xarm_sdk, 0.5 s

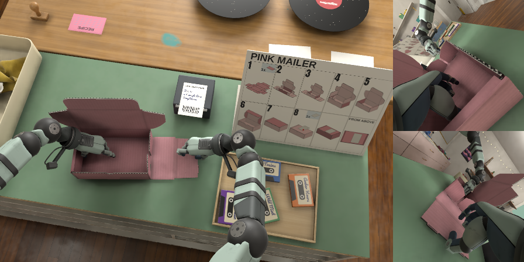R 590 -243 16, 3 34 -94, 8 93 35, 19, tips 14 17 90, 14 61 91, 6 37 63, -8 34 55. L 590 38 13, 1 -2 -100, -1 100 -2, 55, tips 13 8 103, 13 -82 106, 5 -37 62, -8 -33 56. Base. Camera 224 -263 1100, 38 0 -92, 1 -100 1
right.set_servo_cartesian([589.6, -242.7, 16.1, 159.8, -0.2, 175.1])
right.set_gripper_position(200)
right.move_thumb(13.5, 17.3, 90.3)
right.move_index(13.9, 61.2, 91.1)
right.move_middle(5.6, 36.6, 62.6)
right.move_ring(-8.3, 33.7, 55.4)
left.set_servo_cartesian([590.4, 37.5, 12.8, -179.0, 0.3, -179.2])
left.set_gripper_position(575)
left.move_thumb(13.2, 8.1, 102.9)
left.move_index(13.0, -81.6, 105.5)
left.move_middle(5.1, -36.6, 62.5)
left.move_ring(-8.1, -33.3, 55.7)
base.move(0.0, 0.0, 0.0)

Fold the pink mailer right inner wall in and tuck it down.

right.set_servo_cartesian([589.8, -242.1, 16.0, 159.8, -0.2, 175.2])
right.move_thumb(13.6, 17.1, 90.3)
right.move_index(13.9, 61.4, 91.1)
right.move_middle(5.3, 36.5, 63.3)
right.move_ring(-8.3, 33.7, 55.5)
left.set_servo_cartesian([590.1, 40.5, 6.5, -179.9, 0.0, -178.9])
left.set_gripper_position(548)
left.move_thumb(12.3, 7.2, 102.6)
left.move_index(13.3, -77.2, 106.4)
left.move_middle(5.0, -36.9, 63.3)
left.move_ring(-8.1, -33.3, 55.6)
base.move(0.0, -0.1, 0.0)
